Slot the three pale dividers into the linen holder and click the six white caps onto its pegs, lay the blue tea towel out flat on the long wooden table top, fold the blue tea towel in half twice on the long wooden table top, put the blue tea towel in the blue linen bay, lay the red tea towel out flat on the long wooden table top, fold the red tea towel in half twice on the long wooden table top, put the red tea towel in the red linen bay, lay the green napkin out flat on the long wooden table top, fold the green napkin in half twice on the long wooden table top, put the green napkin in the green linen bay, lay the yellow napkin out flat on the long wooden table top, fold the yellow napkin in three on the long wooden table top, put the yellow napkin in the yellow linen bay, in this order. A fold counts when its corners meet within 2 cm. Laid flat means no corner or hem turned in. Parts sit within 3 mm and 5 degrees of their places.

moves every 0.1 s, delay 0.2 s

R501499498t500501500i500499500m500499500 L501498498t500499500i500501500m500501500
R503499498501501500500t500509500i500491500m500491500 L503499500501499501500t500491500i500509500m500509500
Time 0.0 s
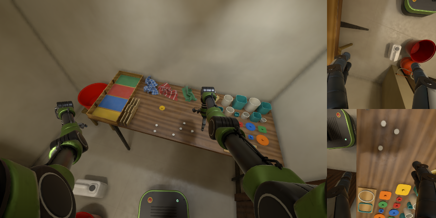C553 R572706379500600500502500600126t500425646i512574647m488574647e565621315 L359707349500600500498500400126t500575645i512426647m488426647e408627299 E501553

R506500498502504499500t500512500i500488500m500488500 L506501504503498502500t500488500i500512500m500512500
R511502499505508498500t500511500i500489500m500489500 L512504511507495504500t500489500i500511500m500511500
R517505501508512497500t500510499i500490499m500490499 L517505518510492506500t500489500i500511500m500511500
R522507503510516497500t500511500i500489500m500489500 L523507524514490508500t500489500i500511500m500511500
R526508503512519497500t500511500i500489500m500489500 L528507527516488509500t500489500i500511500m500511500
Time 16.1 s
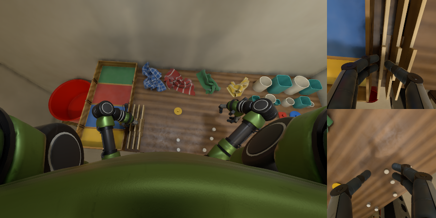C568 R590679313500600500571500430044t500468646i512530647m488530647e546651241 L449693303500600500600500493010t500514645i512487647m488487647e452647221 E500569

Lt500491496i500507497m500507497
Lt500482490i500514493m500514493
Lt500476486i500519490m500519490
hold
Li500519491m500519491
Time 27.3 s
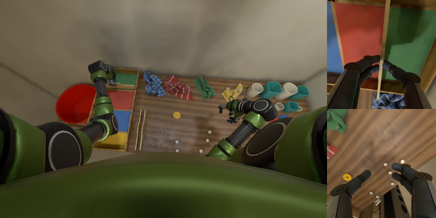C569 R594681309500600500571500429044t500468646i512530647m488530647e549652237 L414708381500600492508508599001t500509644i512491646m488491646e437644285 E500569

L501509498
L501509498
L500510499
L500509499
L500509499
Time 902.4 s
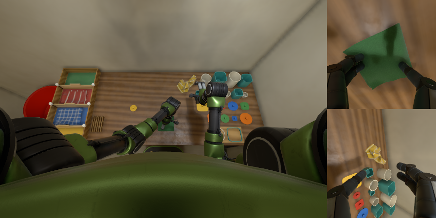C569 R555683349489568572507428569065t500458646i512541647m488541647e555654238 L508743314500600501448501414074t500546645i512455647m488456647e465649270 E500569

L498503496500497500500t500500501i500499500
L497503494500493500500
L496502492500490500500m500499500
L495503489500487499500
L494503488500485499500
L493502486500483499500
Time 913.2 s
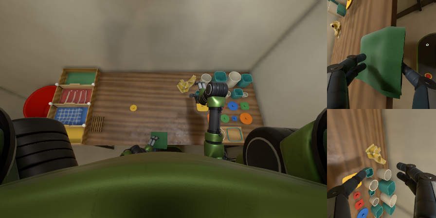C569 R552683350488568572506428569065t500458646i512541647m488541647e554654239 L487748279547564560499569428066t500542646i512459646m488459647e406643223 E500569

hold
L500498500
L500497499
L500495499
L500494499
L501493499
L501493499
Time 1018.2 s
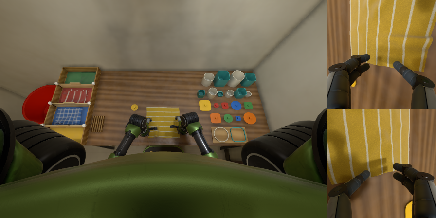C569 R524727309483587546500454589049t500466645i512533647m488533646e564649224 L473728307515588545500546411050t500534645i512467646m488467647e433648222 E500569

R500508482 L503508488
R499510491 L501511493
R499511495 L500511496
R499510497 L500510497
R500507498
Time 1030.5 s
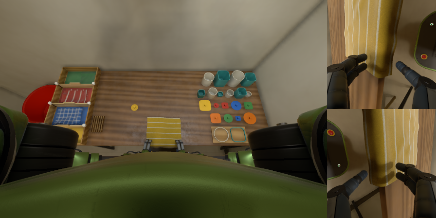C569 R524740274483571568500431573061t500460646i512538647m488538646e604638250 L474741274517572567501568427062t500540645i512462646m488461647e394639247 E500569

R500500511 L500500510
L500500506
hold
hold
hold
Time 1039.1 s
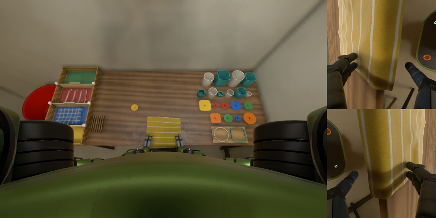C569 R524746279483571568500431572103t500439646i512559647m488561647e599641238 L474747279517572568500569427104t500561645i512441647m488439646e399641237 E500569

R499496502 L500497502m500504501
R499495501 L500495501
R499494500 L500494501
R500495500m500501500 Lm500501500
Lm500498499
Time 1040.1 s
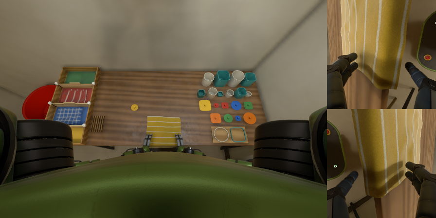C569 R524744280483571568500431573103t500439646i512559647m488560647e599640236 L474745280517572567500568427103t500561645i512441647m488441646e399640234 E500569

hold
R500498499502500499500 L500498499502500500500
R500496497503500499500 L500496497504500500500
R500493495506500499500 L500493496506500501500
R500492495508500500500 L501490495508500501500
R499493496
L501495498504500500500
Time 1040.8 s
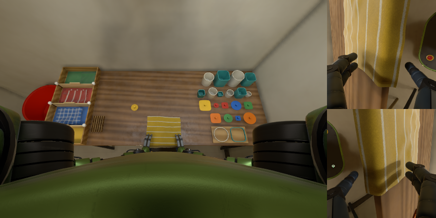C569 R524743279483569570500428570103t500439646i512559647m488560647e600640240 L474744280517569570500571430103t500561645i512441647m488440646e398640238 E500569

L500498499
R500499498501500500500
hold
hold
R500500500
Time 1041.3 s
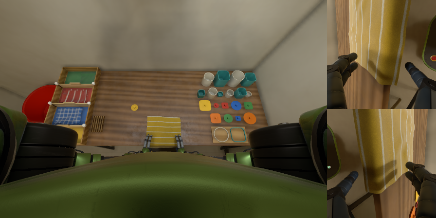C569 R524741278483565574500425566103t500439646i512559647m488560647e602640248 L474742279517566573500574433104t500561645i512441647m488440646e396640246 E500569

Rt500503500i500496500m500496500 L500499500t500495500i500504500m500505500
R500498499502500500500t500511500i500488500m500489500 L500498499502500500500t500488500i500512500m500513500
R500497498503500500500m500488500 L500496498503500500500t500488500i500512500m500513500
R500497497t500511500i500488500m500489500 L500496497t500488500i500512500m500513500
Rt500511500i500488500m500488500 L500497498502500500500t500488500i500512500m500512500
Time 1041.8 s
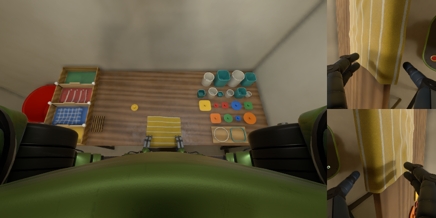C569 R524741278483565574500424566090t500445646i512553647m488554647e602640249 L474741279517565574500575434089t500554645i512447647m488448646e396640247 E500569

Rt500511500i500490500m500489500 Lt500496500i500503500m500503500
Rt500506500i500495500m500495500 Lt500487499i500510500m500510500
Ri500498500m500498500 Lt500499500i500501500m500501500
Rt500506499i500495499m500495499 Lt500490499i500509499m500509499
Rt500514498i500489499m500489499 Lt500502500i500501500m500499500
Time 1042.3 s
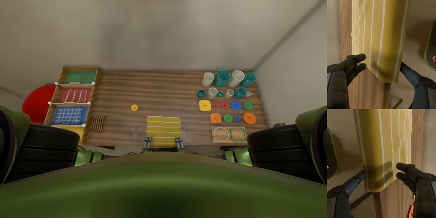C569 R524740278483563575500423564063t500459646i512539647m488540647e601640253 L474741278517564575500576435061t500539645i512460647m488461646e396640251 E500569

Rt500504500i500497500m500497500 Lt500501500m500499500
Rt500496500i500503500m500502500
Rt500492501
Rt500495500i500504500
hold
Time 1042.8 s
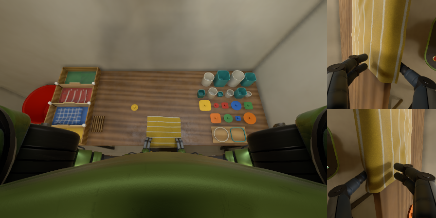C569 R524740278483563575500423564055t500464645i512535646m488536646e601640253 L474741278517564575500576435059t500538645i512463647m488462646e396640251 E500569

hold
R500498499t500501500 L500497499
R500496499 L500495499
R500493498 L500492498
R499491497499500500500 L500490498499500500500
R499490496 L500490498
R499490496498500500500 L500490498498500500500
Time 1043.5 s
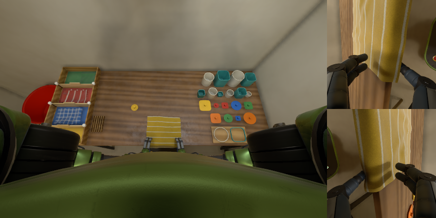C569 R524740278483563575500423564059t500461645i512538646m488537646e602639254 L474739278517564575500576435059t500539645i512463647m488462646e396639251 E500569

R499490496 L500490498498500500500
R500490496498500500500 L500490498498500500500
R500489496498500500500 L500490497498500500500
R501489497498500500500 L500490497498500500500
R500489498498500500500 L500490498498500500500
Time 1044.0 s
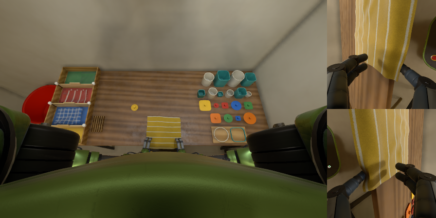C569 R523736276483565574500425566059t500461645i512538646m488537646e604638255 L474736277517565574500575434060t500539645i512463647m488462646e393638251 E500569

R500489499498500500500 L500490499498500500500
R499489499498500500500 L500491499498500500500
R500490499498500500500 L500492500498500500500
L500494500
R500496500499500500500
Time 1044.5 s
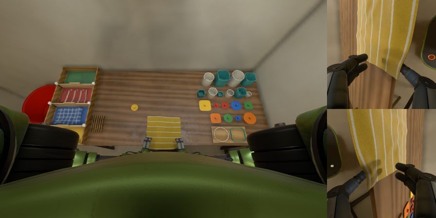C569 R523732275483567572500427568059t500461645i512538646m488537646e606637253 L474732277517568572500573431060t500539645i512463647m488462646e391637249 E500569

R500499500
hold
hold
hold
R500500499t500505500i500495500m500495500 L500501499t500495500i500505500m500505500
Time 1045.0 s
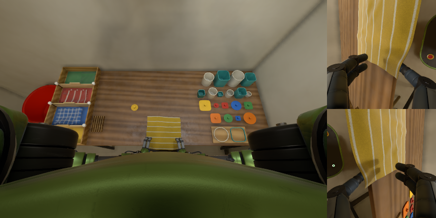C569 R523730275483568571500428569059t500461645i512538646m488537646e607636251 L474731277517568571500572431060t500539645i512463647m488462646e391636247 E500569

R500501498 L500501498
R500502498t500505500 L500502497t500495500i500505500
R500502498t500505500i500495500m500495500 L500502497t500495500i500505500m500505500
R500502498t500505500i500495500 L500502497t500495500i500505500m500505500
R500502497t500505500m500496500 L500502497t500495500i500505500
R500502497t500505500i500495500m500496500 L500502497t500495500i500505500m500505500
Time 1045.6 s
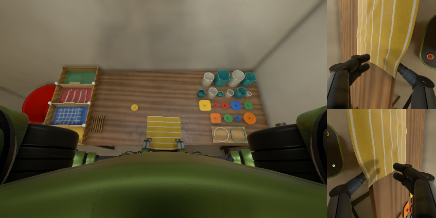C569 R523731275483568571500428569047t500467646i512532646m488532646e607636252 L474731276517568571500572431048t500533645i512469647m488468646e391636249 E500569

R500503497t500505500i500495500m500496500 L499503497t500495500i500505500m500505500
R500503497t500505500m500496500 L499503497t500495500i500505500
R500503497t500505500i500496500m500496500 L500502497t500496500i500505500m500504500
R500502496t500505500i500496500m500496500 L500502497t500496500i500505500m500504500
R500502496t500505500i500496500m500496500 L500502497t500496500i500505500m500504500
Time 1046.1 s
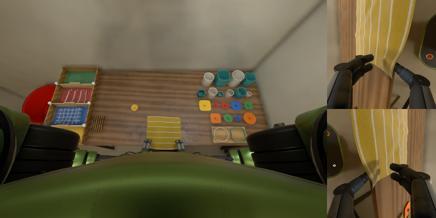C569 R523732274483568571500428569034t500475646i512526646m488526646e606637255 L474732275517568571500572431033t500525645i512476647m488474646e391637251 E500569

R500502496t500505500i500496500m500496500 L500502497t500496500i500505500m500504500
R500503497t500505500i500496500m500496500 L500503497t500496500i500505500m500504500
R500503497t500505500i500496500m500496500 L500503497t500496500i500505500m500504500
R500502497t500505500i500496500m500496500 L499503497t500496500i500505500m500504500
R500502497t500505500i500496500m500496500 L500503497t500496500i500505500m500504500
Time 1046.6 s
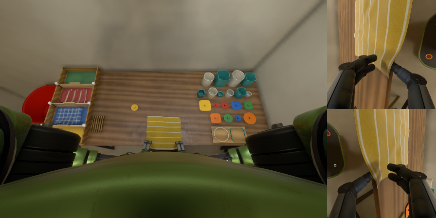C569 R523733273483568571500428569020t500482646i512520646m488520646e605637258 L474733274517568571500572431021t500520645i512483647m488480646e392637253 E500569

R500502497t500505500i500496500m500496500 L500503497t500496500i500505500m500504500
R500503497t500505500i500496500m500496500 L500502497t500496500i500505500m500504500
R500503497t500505500i500496500m500496500 L500502497t500496500i500506500m500504500
R500502496t500505500i500496500m500496500 L501502496t500496500i500506500m500504500
R500502496t500505500i500496500m500496500 L501502496t500496500i500506499m500504500
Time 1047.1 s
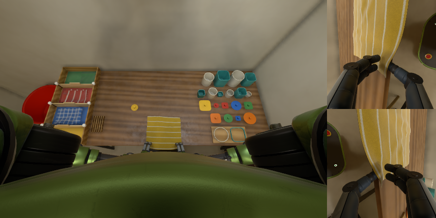C569 R524734272483568571500428569007t500490646i512514646m488515646e604637260 L474734273517568571500572431009t500514645i512490647m488486646e393637256 E500569

R500502496t500505500i500496500m500496500 L501502496t500496500i500506499m500504500
R500503497t500505500i500496500m500496500 L500503497t500496500i500505500m500505500
Rt500504500i500495500m500496500 L500503497t500495500i500504500m500505500
R500502498i500495500m500495500 Lt500495500m500505500
Ri500494500m500495500 L500501498t500498499m500506500
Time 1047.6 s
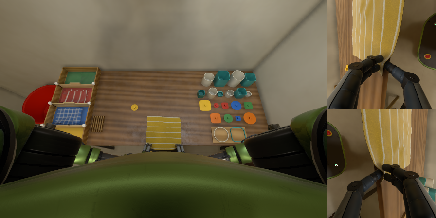C569 R523735270483568571500428569000t500496646i512509647m488510647e603638262 L474735272517568571500572431000t500509646i512496647m488491647e394638258 E500569

Ri500493499m500494500 Lm500506500
Ri500492499m500493499 Li500504499m500507499
Rm500492498 Lt500493498i500505498m500503498
Rt500507497i500494498m500495498 Lt500490497i500507497m500504497
Rt500511495i500492496m500493497
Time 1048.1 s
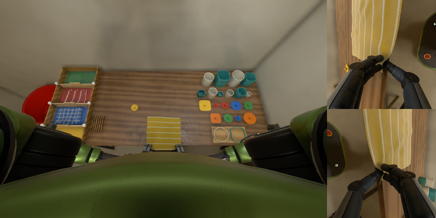C569 R523735270483568571500428569000t500494648i512507649m488507648e603638263 L474736271517568571500572431000t500510646i512496648m488496648e394638259 E500569

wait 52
Rm500493497
hold
hold
hold
hold
hold
hold
hold
hold
hold
hold
L500499500499500500500
R501497501497500499500t500513494i500489496m500491496 L500497501496500500500t500489495i500510495m500508496
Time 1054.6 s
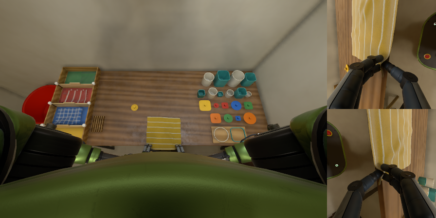C569 R523735270483568571500428569000t500495647i512507648m488506648e603638263 L474736271517568571500572431000t500508646i512496648m488494647e394638259 E500569

R501494504493500500500t500515493i500488495m500489495 L500493503493500500500t500487494i500512495m500509496
R501489506489500500500t500515492i500488494 L500489505489500500500m500509496
R500486508486500500500 L500486507487500500500i500512494
R500483510485500500500 L500484510485500500500m500509496
R500482513485500501500 L500482514485500500500
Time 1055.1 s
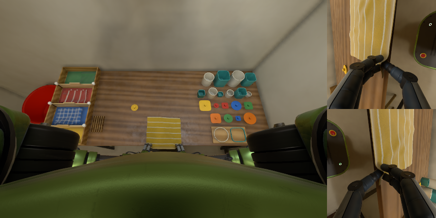C569 R524733271483574566499433575000t500495647i512506648m488506648e606637254 L474734272517574565500566425000t500507646i512496648m488495647e392637250 E500569

R499483517487500501500 L501482518487500499500
R499484522489500501500 L501484523489501499500
R499487526491500501500 L501488527491501499500
R500491529493500501500 L500492530493500500500
R500496529493500500500 L500497531493500500500
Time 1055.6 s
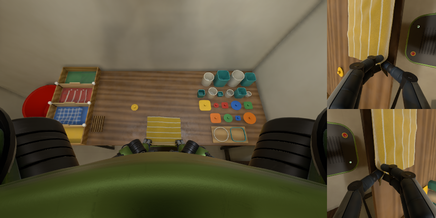C569 R524727278483584551500448585000t500495647i512507648m488506648e599636222 L474728279517584551500552414000t500507646i512496648m488495647e401637219 E500569

R500501529492500500500 L500501531492500500500
R501506528489500499500 L499506529489500500500
R501510527486500500500 L499509527486500500500
R501512525483500500500 L499512525482499501500
R501514522480500500500 L499514523480499501500
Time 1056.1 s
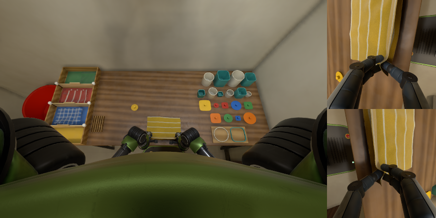C569 R523727288483589541500458591000t500495647i512507648m488506648e580641213 L474728289518590541500541409000t500507646i512497648m488495647e420642213 E500569

R501513518480500500500 L499513520480500501500
R501511514483500500500 L499511515483500500500
R501508509487500500500 L499507510488500500500
hold
L500501501496500500500
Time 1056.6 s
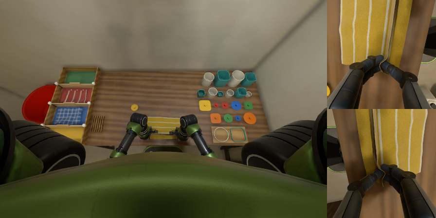C569 R524732294482597519500481598000t500496646i512507648m488506648e564649224 L474733296517597518500518402000t500507646i512496648m488495647e435649225 E500569

hold
R500500499
hold
hold
Rt500512494i500490496m500491496 Lt500490495i500509495m500507496
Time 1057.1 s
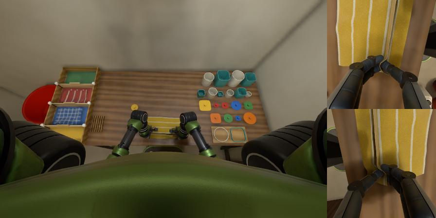C569 R524733295483597514500486599000t500496646i512507648m488506648e562650228 L474733297517598513500513401000t500506646i512496648m488495647e437650230 E500569

Rt500500497i500500498m500502498 Lt500501498i500498498m500497499
Rt500486499i500513499m500512499 Lt500514500i500488499m500485500
Rt500481499i500518499m500519499 Lt500519500i500482499m500481500
Rt500480500i500517500m500518500 Lt500518501i500480500m500483501
Rt500488500i500510500m500511500 Lt500510500i500487500m500491500
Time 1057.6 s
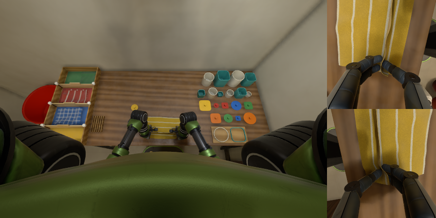C569 R524733295483597514500486599005t500489645i512512647m488511646e562650228 L474733297517598513500513401007t500513645i512491646m488488646e437650230 E500569

Rt500495500i500504500m500504500 Li500494500
Lt500501500
R500500500 L500500500
R500499502 L500500502
R500499504 L500499504
R500498507 L500498507
R500498509 L500497509
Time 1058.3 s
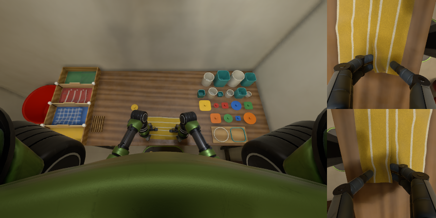C569 R524733295483597514500486599034t500474645i512525647m488525646e562650228 L474733297517598513500513401034t500527645i512475647m488475647e437650230 E500569

R500497511 L500497512
R501497513 L500498514
R501498515 L500498516
R500499516 L500499516
R500499516 L500499517
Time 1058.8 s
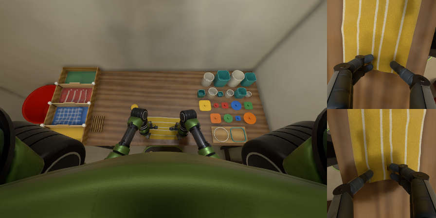C569 R524732299483597514500486599034t500474645i512525647m488525646e560651231 L474733301517598513500513401034t500527645i512475647m488475647e438651233 E500569

R499497514501500500500 L500498515502500500500
R498494511505500501500 L502494511505500499500
R497490507509499502500 L503490506509501498500
R496486502513499504500 L505485501513501496500
R496483499515499505500 L505483497515501495500
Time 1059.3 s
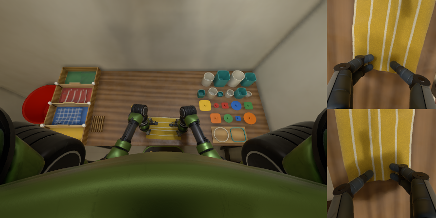C569 R524732305482597515500485599034t500474645i512525647m488525646e558651235 L474732307518597515500515401034t500527645i512475647m488475647e440652237 E500569

R496484497514499504500 L504484495514501495500
R497487497511499503500 L503488496511501496500
R498492499507499502500
hold
hold
